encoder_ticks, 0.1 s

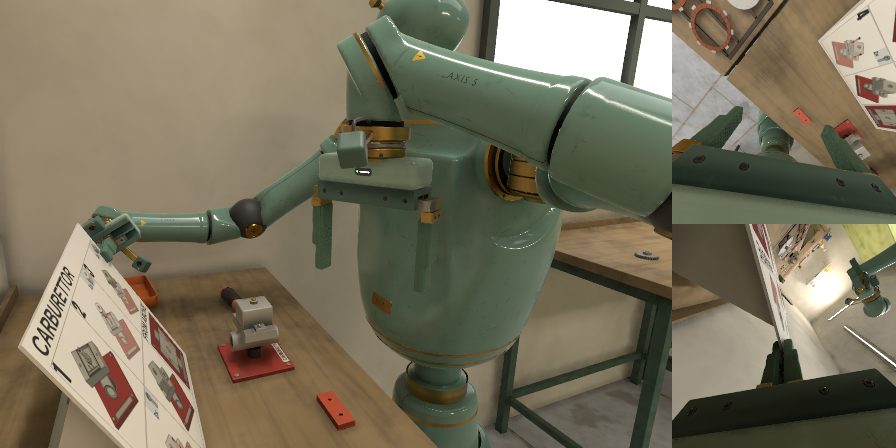R joints 51 22 -19 54 150 -101 -23, 591 -155 210, 9 100 0, -86 8 50, 3. L joints 98 60 -70 131 155 -134 -27, 339 243 282, 0 0 -100, 50 -87 0, 110. Torso joints 370. Base. Camera 601 641 444, -47 -85 -23, -88 48 3
2631,2302,1837,2663,3751,896,1788,3,3159,2734,1251,3542,3811,527,1737,110,370,0,0,2048

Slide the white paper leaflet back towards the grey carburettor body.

2633,2297,1865,2650,3743,866,1798,4,3159,2734,1251,3542,3811,527,1737,110,370,0,0,2048
